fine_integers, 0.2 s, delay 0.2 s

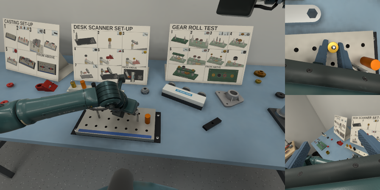R 370 -86 473, 71 70 -7, 68 -70 -22, 110. L 505 -3 43, 46 -25 -85, -48 -88 0, 21. Base. Camera 112 -10 480, 73 -9 -67, -12 -99 0
37000,-8616,47318,-18397,-5243,-15612,11000,50521,-331,4339,28109,-7160,7954,2079,0,0,0

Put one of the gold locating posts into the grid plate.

37004,-8609,47320,-18395,-5244,-15612,11000,50524,-340,4339,28110,-7168,7960,3179,-8,5,0
